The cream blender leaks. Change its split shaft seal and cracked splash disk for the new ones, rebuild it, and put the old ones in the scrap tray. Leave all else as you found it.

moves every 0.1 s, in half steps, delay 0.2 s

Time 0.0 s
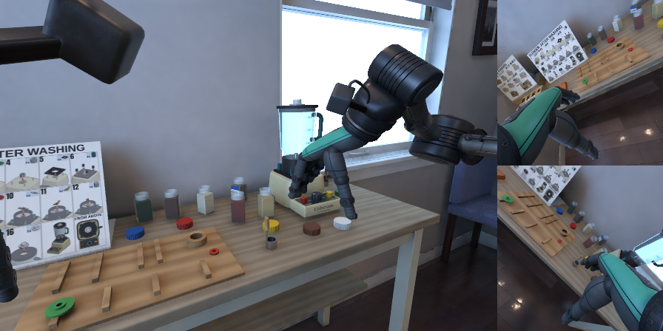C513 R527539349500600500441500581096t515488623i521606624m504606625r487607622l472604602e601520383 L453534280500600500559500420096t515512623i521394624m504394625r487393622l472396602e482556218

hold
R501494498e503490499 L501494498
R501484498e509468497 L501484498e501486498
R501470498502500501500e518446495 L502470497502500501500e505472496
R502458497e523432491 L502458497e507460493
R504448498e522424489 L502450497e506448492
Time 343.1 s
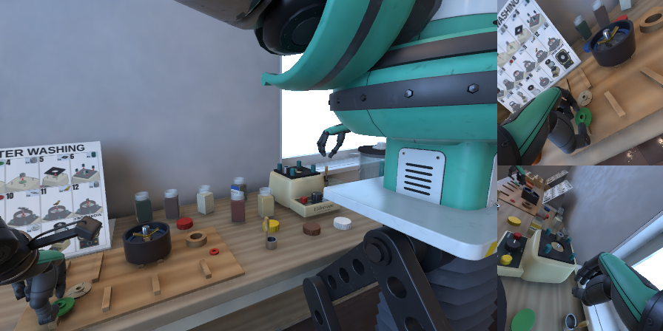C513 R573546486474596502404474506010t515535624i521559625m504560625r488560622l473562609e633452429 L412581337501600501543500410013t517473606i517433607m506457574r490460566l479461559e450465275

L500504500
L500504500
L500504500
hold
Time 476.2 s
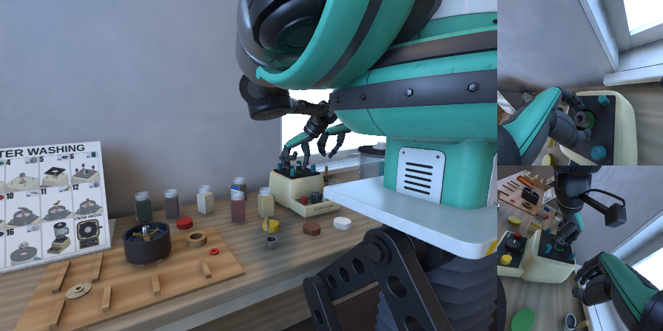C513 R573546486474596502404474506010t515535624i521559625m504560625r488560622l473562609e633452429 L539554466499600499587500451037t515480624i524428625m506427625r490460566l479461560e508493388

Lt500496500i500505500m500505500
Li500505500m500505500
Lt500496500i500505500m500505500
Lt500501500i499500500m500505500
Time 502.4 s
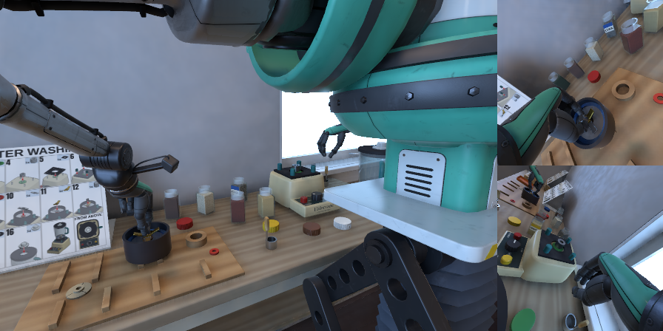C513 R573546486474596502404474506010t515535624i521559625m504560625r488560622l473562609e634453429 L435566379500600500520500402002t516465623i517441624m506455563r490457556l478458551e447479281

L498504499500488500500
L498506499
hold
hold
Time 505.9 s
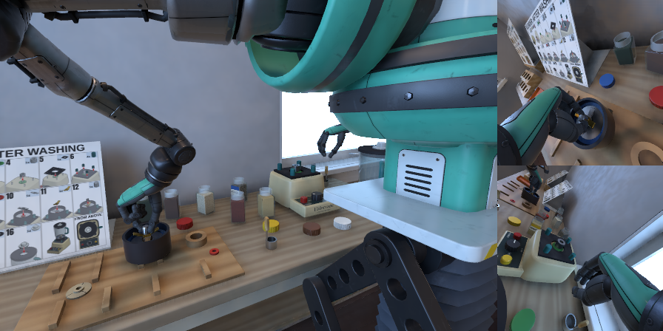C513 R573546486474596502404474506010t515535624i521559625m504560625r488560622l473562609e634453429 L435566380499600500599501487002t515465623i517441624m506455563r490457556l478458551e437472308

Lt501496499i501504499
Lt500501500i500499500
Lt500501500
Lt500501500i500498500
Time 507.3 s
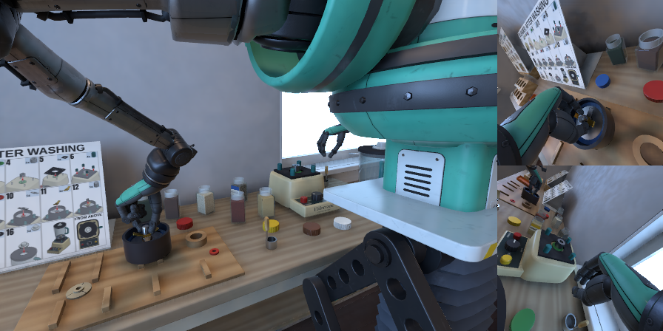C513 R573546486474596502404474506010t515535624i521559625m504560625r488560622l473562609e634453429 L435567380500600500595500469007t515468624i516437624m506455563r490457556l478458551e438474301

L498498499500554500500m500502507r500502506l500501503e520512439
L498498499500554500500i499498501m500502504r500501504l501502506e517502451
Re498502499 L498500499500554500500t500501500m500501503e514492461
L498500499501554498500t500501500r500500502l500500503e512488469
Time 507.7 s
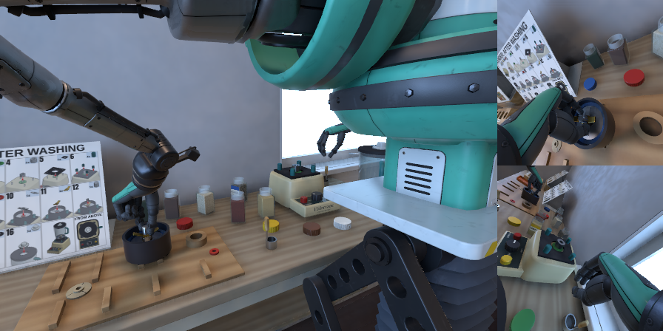C513 R573546486474596502404474506010t515535624i521559625m504560625r488560622l473562609e633452429 L435566379499600499577500436011t515472624i516434626m506458570r490460561l478460555e442476290

L498500499501554498500m500500502l500500502
L500498500501554498500m500499502r500500502
L499498497500554500500r500500502
L501498498500554500500r500500502
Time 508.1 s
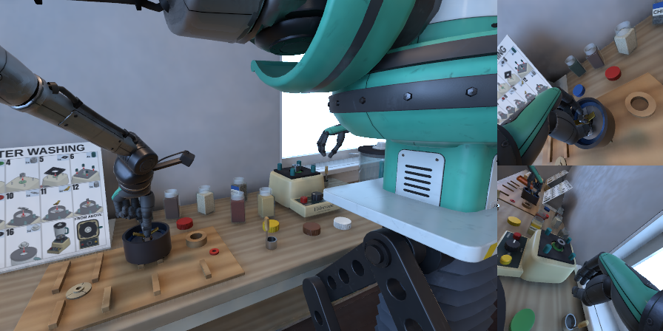C513 R573546486474596502404474506010t515535624i521559625m504560625r488560622l473562609e633452429 L435566379500600499548499412011t515472624i515434626m507458572r490460564l479461559e444474285

L498498499500552500500m500499501r500500502
L498500499500552500500m500499501
L498500499500552500500
L500500500500552500500
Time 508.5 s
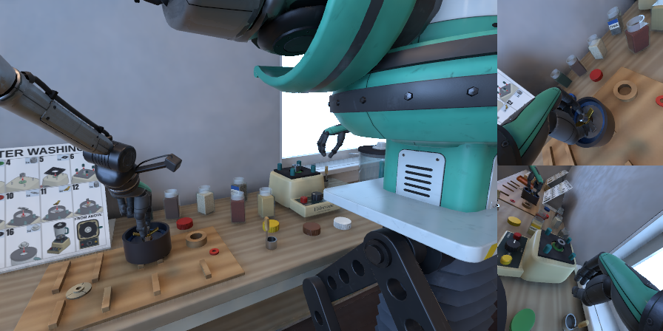C513 R573546486474596502404474506010t515535624i521559625m504560625r488560622l473562609e633452429 L434566379499600499513499401012t515472624i515434626m507457574r490460566l479461559e444472285

L502498501500552500500
L502498501499554497500
L502498501499554497500
L502498501501552498500
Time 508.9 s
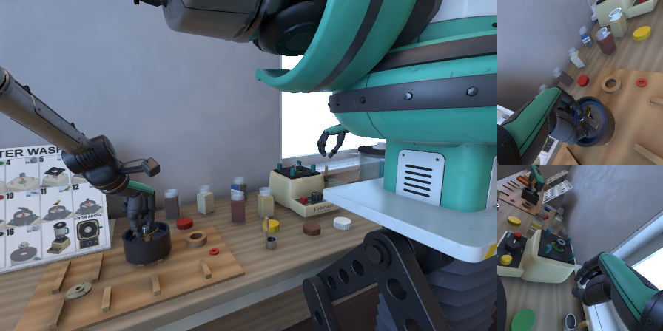C513 R573546486474596502404474506010t515535624i521559625m504560625r488560622l473562609e633452429 L434566378499600499472499404012t515472624i515434626m507456574r490460566l479461559e443472288

L503498499500542500500
L502498501500528500500
L500500500500514500500
L500500500
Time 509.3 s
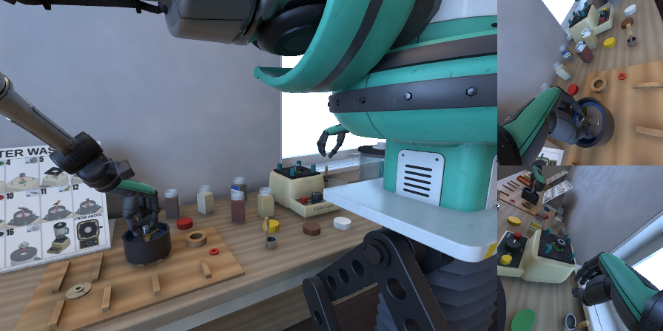C513 R573546486474596502404474506010t515535624i521559625m504560625r488560622l473562609e633452429 L434566379499600499450499414012t515472624i515434626m507456574r490460566l479461559e441474292

hold
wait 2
L502500501
hold
L503500502
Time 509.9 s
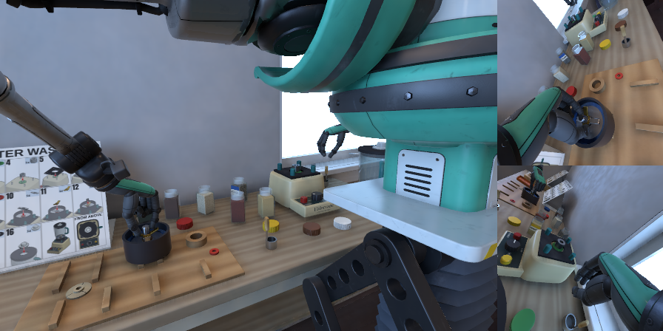C513 R573546486474596502404474506010t515535624i521559625m504560625r488560622l473562609e633452429 L434566379500600500448499415012t515472624i515434626m507456574r490460566l479461559e441474293

L503500502
hold
hold
L500498500
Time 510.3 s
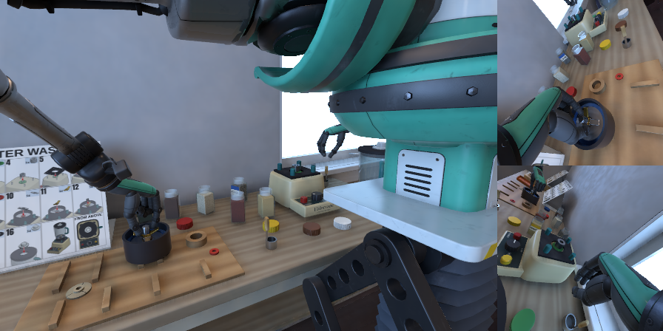C513 R573546486474596502404474506010t515535624i521559625m504560625r488560622l473562609e633452429 L435566379500600499448499415012t515472624i515434626m507456574r490460566l479461559e441474293

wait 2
L500500500
Lt500497500i500504500
Lt500495500i500506500
Lt500495500i500507500
Lt499500500i501507500
Lt500501500i501507500
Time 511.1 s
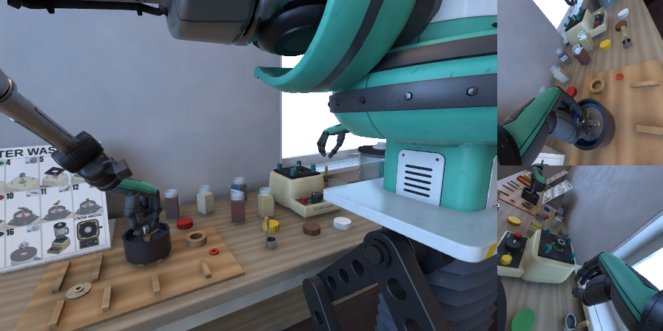C513 R573546486474596502404474506010t515535624i521559625m504560625r488560622l473562609e633452429 L435566379500600499448499415007t515469625i515439626m507456574r490460566l479461559e441474293

Lt501494499i501506498
Lt501487497i501510496m500500497r500500497l500500498
L498502499t501482494i502513494
L500502500t501484495m500500497r500500497l501500497
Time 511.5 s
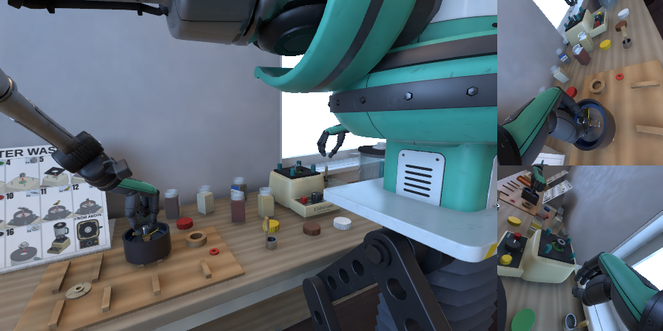C513 R573546486474596502404474506010t515535624i521559625m504560625r488560622l473562609e633452429 L435566379500600499448499415005t515469625i516443626m507456573r490460565l479461559e441474293

Lt501484495i502515495m500500497r500500497
L502502501i503515495m500500497l501499498
L500502500m500500497r500500497l500500498
hold
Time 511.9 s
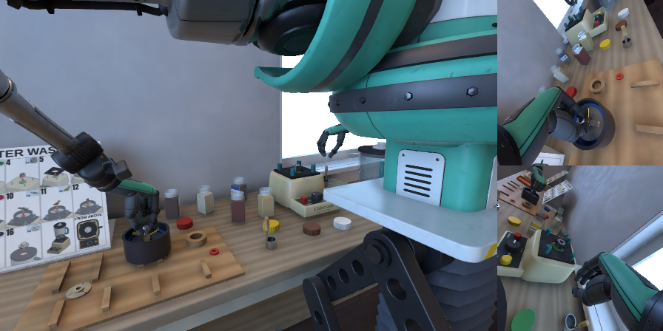C513 R573546486474596502404474506010t515535624i521559625m504560625r488560622l473562609e633452429 L435566379500600500448499415003t515468624i516442626m507456569r491460562l479461556e441474293

Lm500500497r500500497l500500498
hold
L501502498500496500500m500500497r499499498l500499498
L501500498500488500500
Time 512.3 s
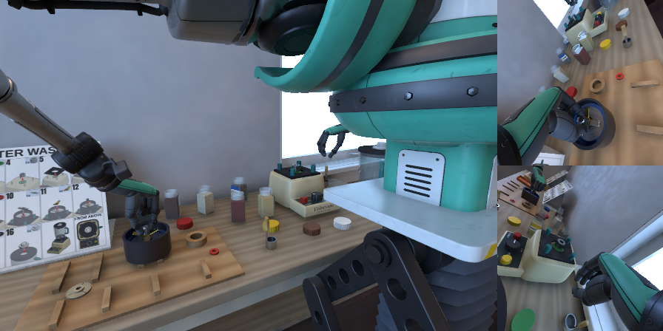C513 R573546486474596502404474506010t515535624i521559625m504560625r488560622l473562609e633452429 L435566379499600500448499415003t516468624i517442626m507456566r491460559l479460554e441474293

L501502498500476500500
L500502500500466500500t502485495m500499499r500499499l500499499
L500500500500462500500
L501500498500458500500
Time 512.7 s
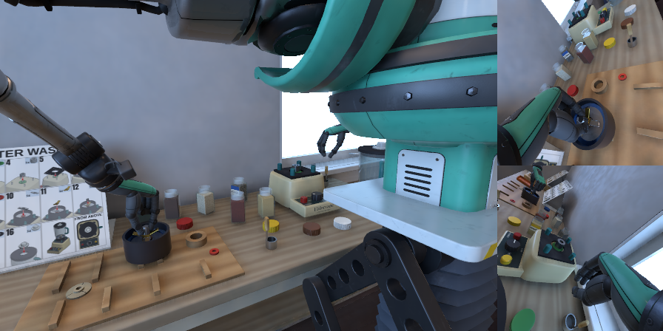C513 R573546486474596502404474506010t515535624i521559625m504560625r488560622l473562609e633452429 L435566379500600500458500409003t514468624i517443626m507456564r490459557l479459552e442473290

L501502498500458500500t504485495r500499499
L498502499500458500500
L498500499500458500500
L500500500499456502500t506485496r500499500
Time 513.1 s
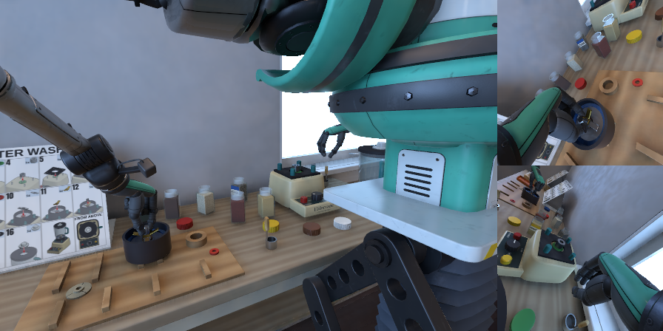C513 R573546486474596502404474506010t515535624i521559625m504560625r488560622l473562609e633452429 L435566379500600500486500401003t513467624i517443626m507455563r490458556l478459551e443472287

L501502498500456500500
L500502500500456500500
L498502499500458500500
L500502500499456502500
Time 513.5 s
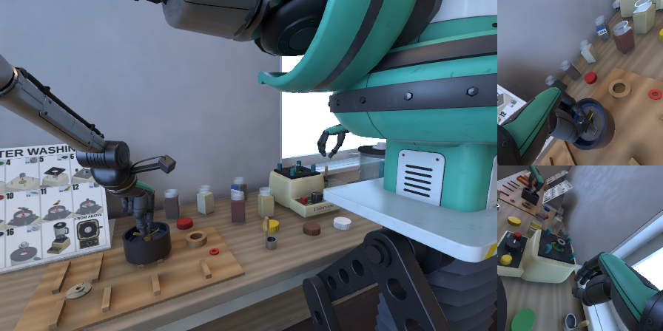C513 R573546486474596502404474506010t515535624i521559625m504560625r488560622l473562609e633452429 L435566379500600500515500401003t515467624i517443626m507455563r490457556l478459551e444471286

L500502500500456500500
L500502500500456500500
L498502499500456500500
L498502499499456502500
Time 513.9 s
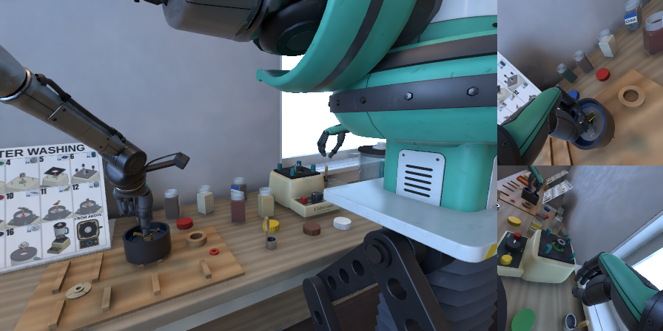C513 R573546486474596502404474506010t515535624i521559625m504560625r488560622l473562609e633452429 L435566379500600500544500410003t515467624i517443626m507455563r490457556l478459551e444472286

L500502500499456502500
L500502500500458500500
L500502500500458500500
L498502499498456499500t505485495
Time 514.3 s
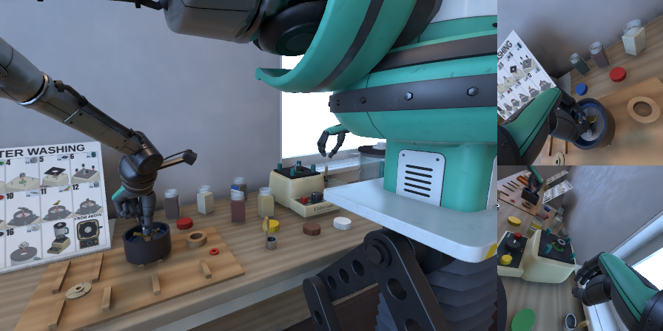C513 R573546486474596502404474506010t515535624i521559625m504560625r488560622l473562609e633452429 L435566380499600500569501427003t515467624i517443626m507455563r490457556l478459551e442473289

L498502499497456501500
L500502500497456501500
L501502498500458500500
L500502500500458500500
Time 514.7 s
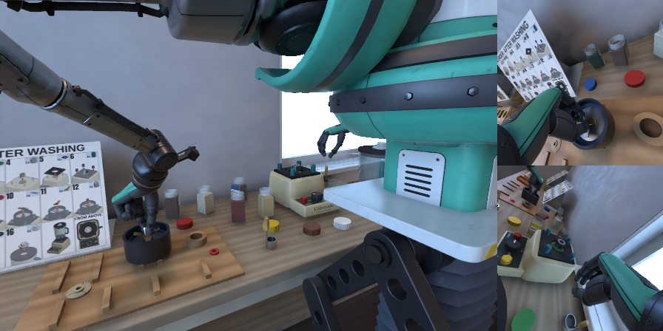C513 R573546486474596502404474506010t515535624i521559625m504560625r488560622l473562609e633452429 L435566380499600500587501451003t517467624i517443626m507455563r490457556l478459551e440475295

L498502499498458499500
L500502500497460501500
L500502500497470501500
L500502500498480499500
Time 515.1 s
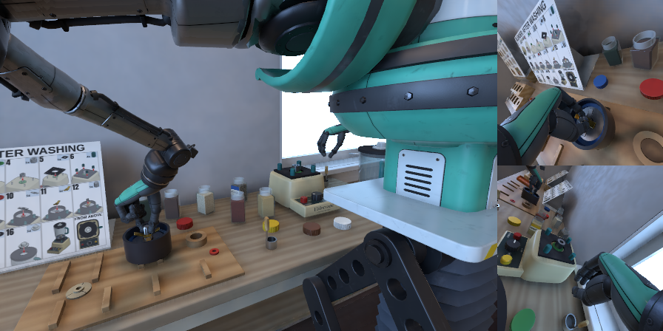C513 R573546486474596502404474506010t515535624i521559625m504560625r488560622l473562609e633452429 L435566380500600501598500478003t517467624i517443626m507455563r490457556l478459551e438477302

hold
hold
hold
L500500500500500500500t502492498i500507498
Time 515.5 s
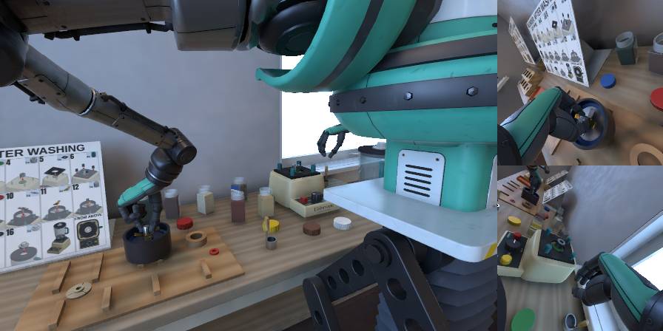C513 R573546486474596502404474506010t515535624i521559625m504560625r488560622l473562609e633452429 L435566380500600500599500490003t517467624i517443626m507455563r490457556l478459551e438478304

Lt499500500i500501500
Lt500501500i500499500
Lt500501500i500499500
Lt501502500i500498500
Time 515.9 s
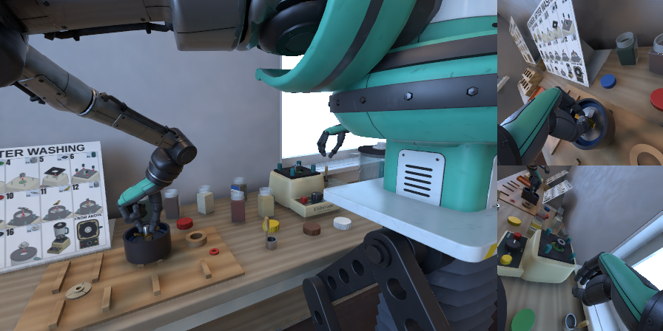C513 R573546486474596502404474506010t515535624i521559625m504560625r488560622l473562609e633452429 L435566380499600500599501490006t516469625i517441626m507455563r490457556l478459551e438478304

Lt501502500i500497500
Lt500507499i499491499m500502503r500502503l500501501
Lt499506500i499493499m500502504r500503504l501502505
Lt498504500m500500506r500502506l500501504
Lt499499500i499499500m500500506l500501502
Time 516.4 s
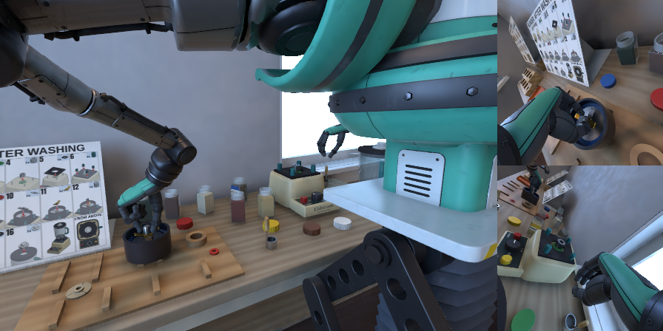C513 R573546486474596502404474506010t515535624i521559625m504560625r488560622l473562609e633452429 L435566380500600500599500490015t517475624i516434625m507457566r490459559l478460553e438478304

L500500500500504500500t499498500m499500506l500500502
L501500498500510500500m500500502r500500502
L499500497499522502500m500500502r500500502
L499498497500536500500r500500502l500500502
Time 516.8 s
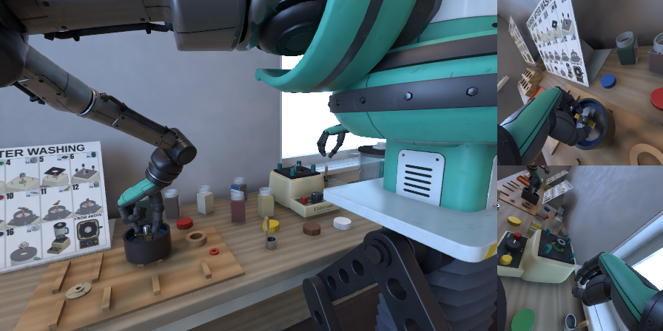C513 R573546486474596502404474506010t515535624i521559625m504560625r488560622l473562609e633452429 L435566380500600500599500488015t515474624i515432625m506457572r490460563l478460556e438478304

L500498500500548500500m500500502r500500502
L500498500500552500500
L500498500500554500500l501501501
L500498500500554500500
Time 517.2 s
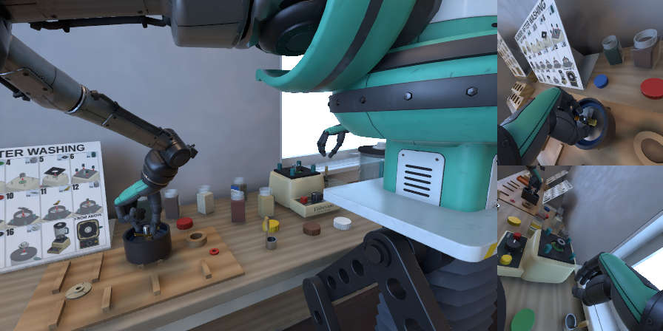C513 R573546486474596502404474506010t515535624i521559625m504560625r488560622l473562609e633452429 L435566380499600500593501462014t515474624i515432625m507457574r490460565l478460558e439476297

L502500501500554500500
L500500500500554500500
L500500500501554498500
L501500498499554497500
